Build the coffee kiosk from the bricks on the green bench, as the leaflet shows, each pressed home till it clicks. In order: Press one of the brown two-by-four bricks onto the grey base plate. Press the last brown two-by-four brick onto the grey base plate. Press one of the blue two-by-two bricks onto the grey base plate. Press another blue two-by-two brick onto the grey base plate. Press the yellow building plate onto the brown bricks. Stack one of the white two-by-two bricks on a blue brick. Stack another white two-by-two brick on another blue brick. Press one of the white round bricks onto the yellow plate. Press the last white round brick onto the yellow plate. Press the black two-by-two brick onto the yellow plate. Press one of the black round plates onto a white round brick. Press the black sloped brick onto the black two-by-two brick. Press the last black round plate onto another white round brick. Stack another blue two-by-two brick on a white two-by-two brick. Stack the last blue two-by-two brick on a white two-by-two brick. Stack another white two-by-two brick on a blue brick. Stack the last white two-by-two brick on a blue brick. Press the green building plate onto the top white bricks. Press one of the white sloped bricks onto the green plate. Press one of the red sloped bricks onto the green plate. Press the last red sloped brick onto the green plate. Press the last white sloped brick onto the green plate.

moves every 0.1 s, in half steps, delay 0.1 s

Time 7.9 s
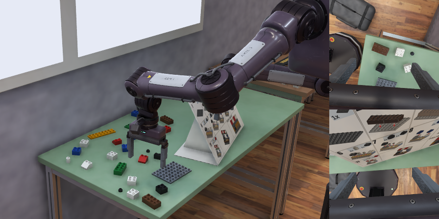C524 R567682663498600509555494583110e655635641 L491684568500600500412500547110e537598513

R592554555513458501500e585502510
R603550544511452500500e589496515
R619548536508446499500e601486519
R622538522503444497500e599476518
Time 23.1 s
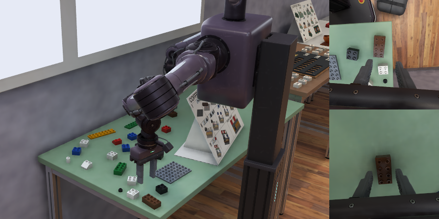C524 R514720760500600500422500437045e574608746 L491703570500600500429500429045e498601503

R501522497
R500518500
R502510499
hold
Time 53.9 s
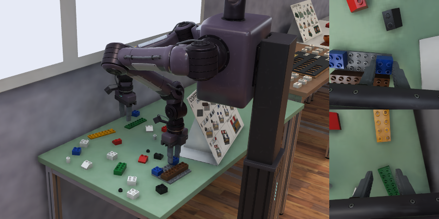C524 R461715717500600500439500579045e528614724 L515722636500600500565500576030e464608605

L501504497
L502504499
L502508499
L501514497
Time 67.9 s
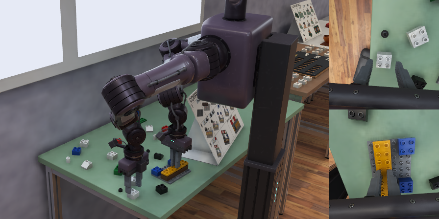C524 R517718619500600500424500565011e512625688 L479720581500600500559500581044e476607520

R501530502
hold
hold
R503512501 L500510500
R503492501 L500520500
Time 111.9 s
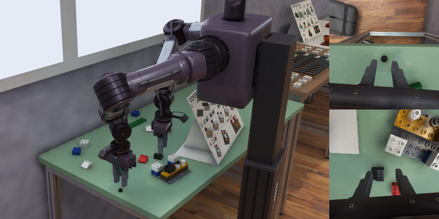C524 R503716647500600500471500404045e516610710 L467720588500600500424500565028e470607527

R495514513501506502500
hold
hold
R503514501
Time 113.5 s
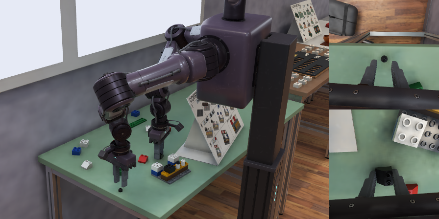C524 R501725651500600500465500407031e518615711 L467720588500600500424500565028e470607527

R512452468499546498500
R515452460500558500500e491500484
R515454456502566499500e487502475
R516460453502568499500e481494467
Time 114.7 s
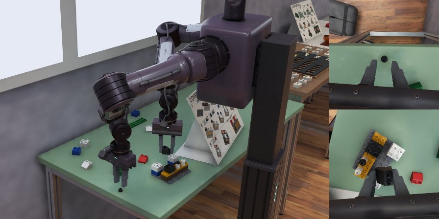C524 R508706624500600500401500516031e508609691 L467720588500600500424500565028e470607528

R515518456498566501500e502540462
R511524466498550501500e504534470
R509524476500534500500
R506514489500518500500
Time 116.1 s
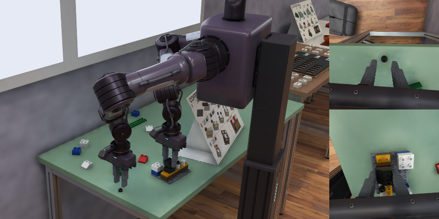C524 R511712613500600500424500565031e508618681 L467720588500600500424500565028e470607528

R503504501500502500500
R503504501
R503508501
R503516501
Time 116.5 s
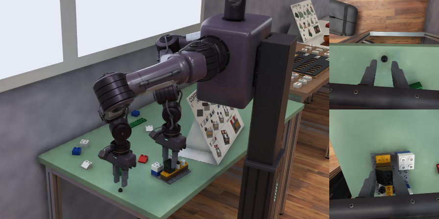C524 R511713613500600500425500566031e508619681 L467720588500600500424500565028e470607528

hold
hold
R503504501
R503500501500500500510
hold
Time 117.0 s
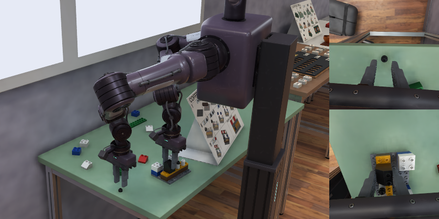C524 R511714613500600500425500566031e508619681 L467720588500600500424500565028e470607528

R503498501
hold
hold
hold
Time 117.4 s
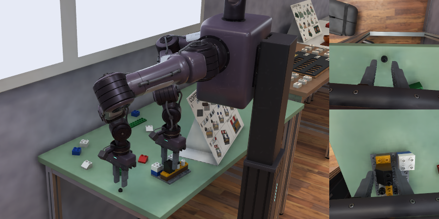C524 R511714613500600500425500566041e508619681 L467720588500600500424500565028e470607528

R503496501
R503472501 L503498501501508502500
R502444504e489456505 L503498501501518502500
R497420517499506503500e483414516 L503498501500532500500
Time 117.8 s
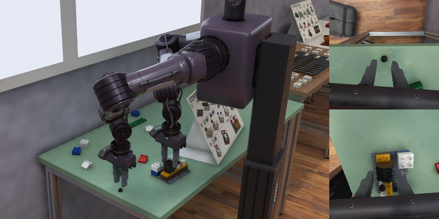C524 R511710613500600500425500566041e508618681 L467720588500600500427500569028e470607527

R491408537499512503504e489398534 L503500501500546500500
R482422567498520501500e502406563 L501500502500556500500
R475444590498526501500e519428590 L501498502500562500500
R471458601498530501500 L503498501498558501500
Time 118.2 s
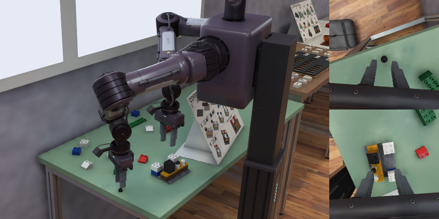C524 R508693623498600499433500574041e507599690 L467720588500600500457500590028e470607528

R471464599496530502500 L503498501498552501500
R471476599497530503500 L503496501500538500500
R471488599499530503500 L502498499500522500500
R472502598499530503500 L504500498500510500500
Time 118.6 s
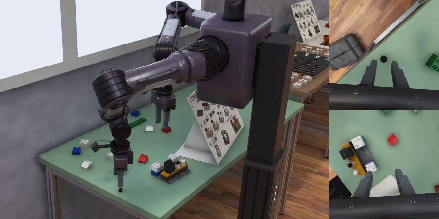C524 R501686646496600497451500587045e516591712 L467720589500600500490500599028e469606529

R471510599500530504500e556498569 Le494494505
R471518601500530504500e555500558 L503498501
R470522602500530504500e559512557
R471528601499530503500e555526548
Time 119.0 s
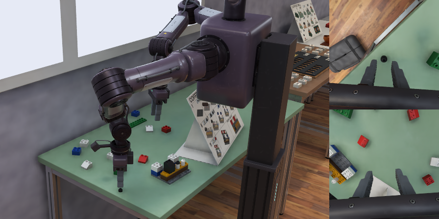C524 R495689668493600498473500596045e529591728 L467720589500600500493500600028e469605529

R473532600499532503500
R471534599500532504500
R471536599500530504500
R470536602500530504500
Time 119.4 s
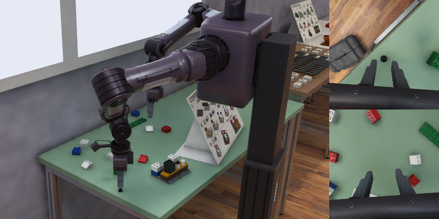C524 R488696690491600499496500600045e542596737 L467720589500600500493500600028e469605529

R471538601502530504500
R471538601502530505500e514512507
R471538599502530505500
R469534600501530506500
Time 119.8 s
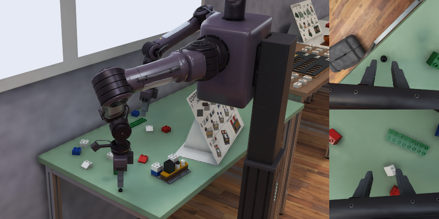C524 R482705713488599503519500598045e548599740 L467720589500600500493500600028e469605529

R471534599500530504500
R471534601502530504500
R471532599502530504500
R472528598502530505500e474522486
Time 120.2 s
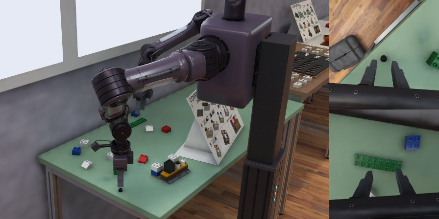C524 R476713735487599506541500591045e549604740 L467720589500600500492500600028e469605529

R474524593504530505500
R479518574503522503500
R487514548501514502500
R493504523501508502500
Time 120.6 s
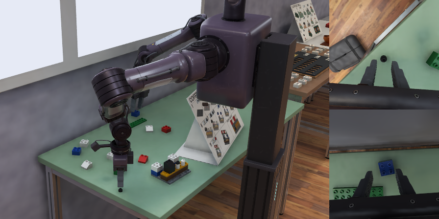C524 R471719754486599510558500582045e544609737 L467720589500600500492500600028e469605529

hold
hold
hold
hold
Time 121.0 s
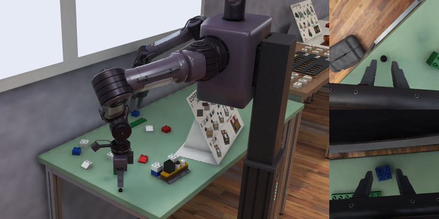C524 R470719755486598511560500580045e542610736 L467720589500600500492500600028e469605529

hold
L502500499
L501500497
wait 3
L502514499
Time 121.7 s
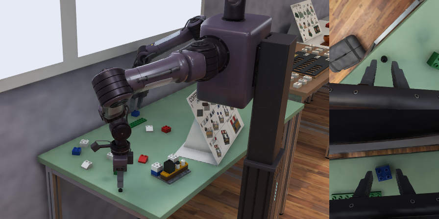C524 R470719755486598511560500580045e542610736 L467720588500600500492500600028e469605529

L502528499
L502530499
L502526499
L502516499
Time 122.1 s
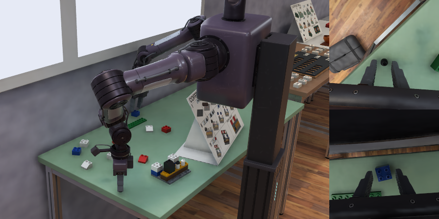C524 R470719755486598511560500580045e542610736 L467725588500600499492501600028e468607531

L502504499
hold
L502498499501500502471
hold
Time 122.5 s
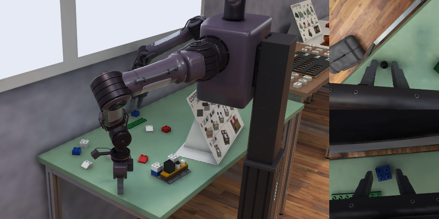C524 R470719755486598511560500580045e542610736 L467727588500600500492500600028e468608531

L502498499
hold
hold
hold
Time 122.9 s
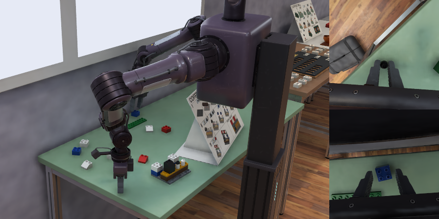C524 R470719755486598511560500580045e542610736 L467727588500600500493500600015e468608531

L503496501
L511474506
L522452514500498500500
L543444527500494500500
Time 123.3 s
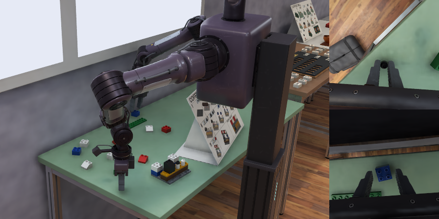C524 R470719755486598511560500580045e542610736 L469723589500600500492500600014e468607531

L562448540500494500500
L575450549500492500500e473496543
R503500501 L581454553499490498500
L583460557499490498500
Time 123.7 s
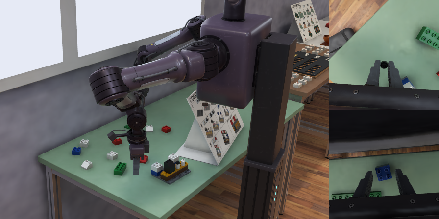C524 R470719755486598511560500580045e542610736 L483711598500600500486500599014e466606534

L585466556500490500500
L585472556500490500500
L587478555500490500500e472520623
L587488555500490500500e480510639
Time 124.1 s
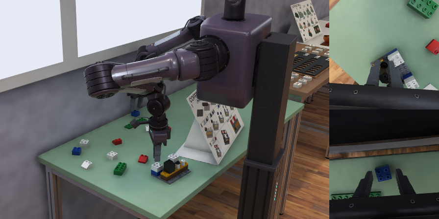C524 R470719756486598511560500580045e542610736 L501705610500600500479500598014e459609553

L584500554500490500500e495504647
L578516550500490500500e509504639
L568528544499492498500e522518611
L549534530499494498500e522528567
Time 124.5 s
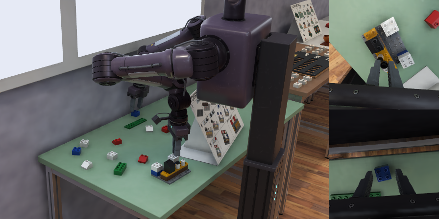C524 R470719756486598511560500580045e542610736 L519706622499600500472500596014e458611585

L531532515
L513518505
hold
hold
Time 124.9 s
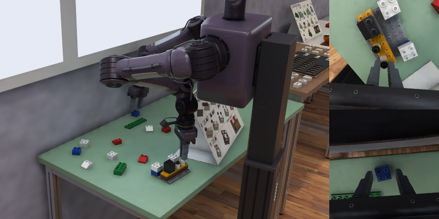C524 R470719756486598511560500580045e542610736 L524712625500600499471501596014e462617596

hold
hold
R503502497500486500500 L503502497
R504506494500472500500 L502506495
R504512494500476500500 L500506496
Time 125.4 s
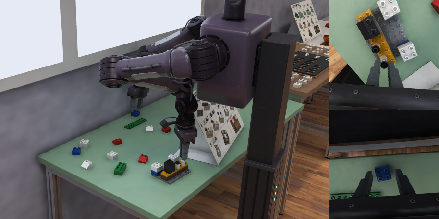C524 R470720756485598510556500583045e542610736 L524712625500600499471501596014e463617596

R503516497500486500500 L501504497
R503518497 L501504497
R502514495500498500460 L501504497
R500506496501500502460 L502506499
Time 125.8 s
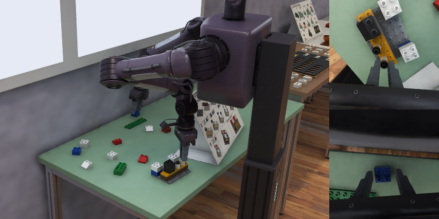C524 R471723755485598508546500589045e542612735 L524713625500600499471501596014e463617595

R501500497501500502460 L501510497
L501508497
hold
R501498497500500500469
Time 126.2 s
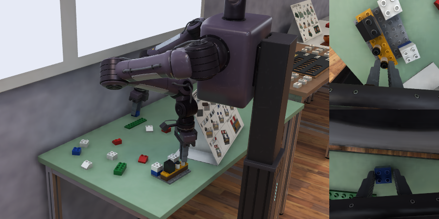C524 R470725755484598508545500589031e542613735 L524714625500600500471500596014e463618595

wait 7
R500498496
hold
hold
R503498497
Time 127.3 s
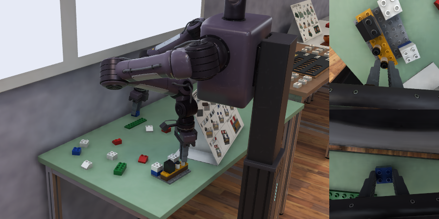C524 R470725755484598508545500589031e542613735 L524714625500600500471500596014e463618595

hold
hold
L502502499
L502500499501500502510
hold
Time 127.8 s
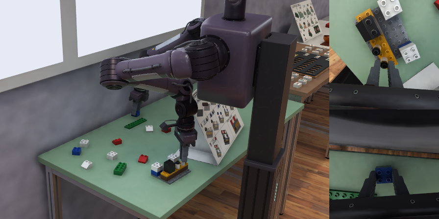C524 R470725755484598508545500589031e542613735 L524714625500600499471501596014e463618595

hold
hold
hold
hold
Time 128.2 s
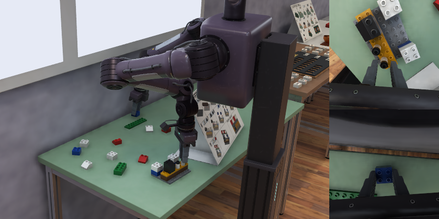C524 R470725755484598508545500589031e542613735 L524714625499600500471500596024e463618596

L501496497
L501486497
R501494497 L497476499500498500500
R501478493 L484472503500494500500
R503460483500496500500 L463472506500488500520
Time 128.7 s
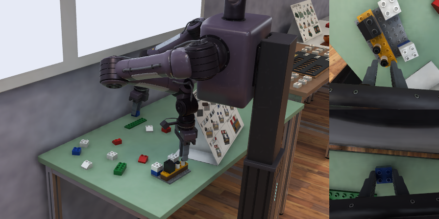C524 R470724755484598508545500589031e542612735 L524711625500600500470500595024e462617596

R505456454500488500500e512468512 L436476514502478499500
R511462423500480500500e509468511 L412482520500472500500
R512470402502474499500 L402488521500470500500
R513476393499472498500 L400494522500468500500
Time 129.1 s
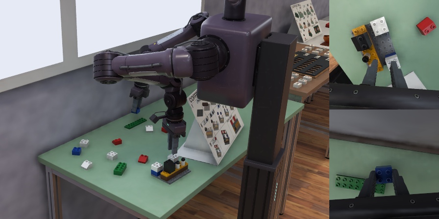C524 R471716745483598507538500593031e546606739 L511706629500600500456500590026e458610586

R515480392499472498500 L400502522500468500500
R515482392500470500500e487488495 L401506523500468500500e496486471
R514484390500470500500e480490489 L401508523500468500500e496488482
R516486390500472500500e476498487 L399510524501468502500
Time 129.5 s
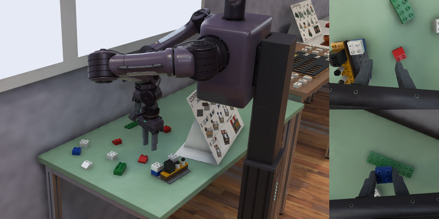C524 R473712722482598503516500599031e546603739 L489706635500600499436501577044e456606577

R516488390500472500500e469500481 L401514523501468502500
R518490391500470500500e466498478 L403516523501468502500
R518492391500470500500e462500475 L401516523501468502500
R519492392500470500500e461506472 L401516523500468500500
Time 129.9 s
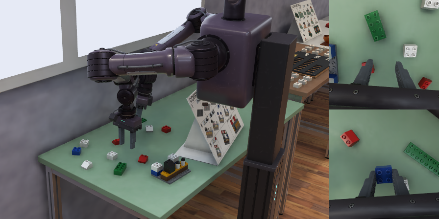C524 R476709698482598499494499600031e540602736 L466709641500600500419500558044e456606576

R521492392499470498500e456504467 L401516523502468499500
R523494391499470498500e453508460 L403518523501468502500
R523496393500472500500e451504456 L403518523501468502500
R527496395498472501500 L403516524501470502500
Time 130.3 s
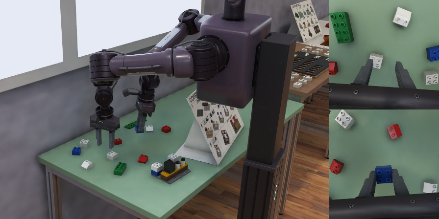C524 R479708674483598495471500596031e531603729 L444714647501600500407501537044e457609583

R526496407498474501500 L414514519501472502500
R524498419500476500500 L426514516500474500500e532518584
R526498418500476500500 L434514515498478501500e546520600
R532498411500476500500 L446512512499482503500e555534596
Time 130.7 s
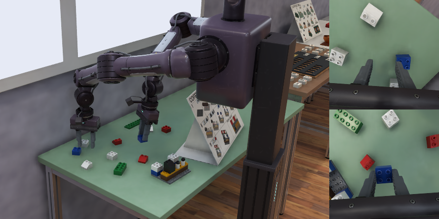C524 R484708653484598492453500588031e522604719 L425718651501600500401502516044e462613597

R538500406500474500500 L463506510502488504500e558546579
R545502400500470500500 L484498507
R548504403500472500500 L500496500
R546508413500474500500 L504496494
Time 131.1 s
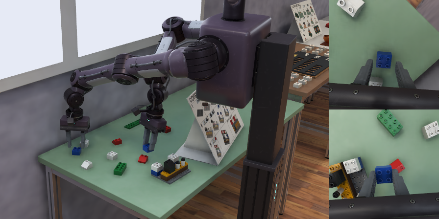C524 R491708633486598489436500577031e513607706 L416720655501600500400501507044e472620613

R538510430500478500500e482514442
R525512458498488501500e490504463
R512510483498494501500e498506486
hold
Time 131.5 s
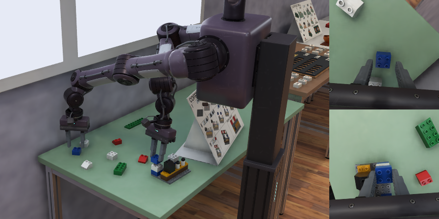C524 R499710617488598487425500566031e509610693 L415720654500600500400500507044e473620613

R503500501500500500500
hold
hold
hold
hold
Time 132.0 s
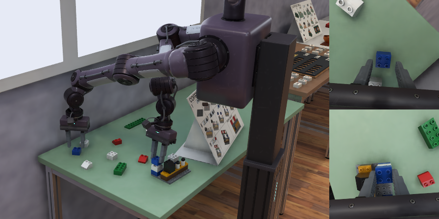C524 R499711617488598486424500565031e509611693 L415720655500600500400500507044e473620613

hold
hold
R503500503
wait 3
R503500501 L506508495
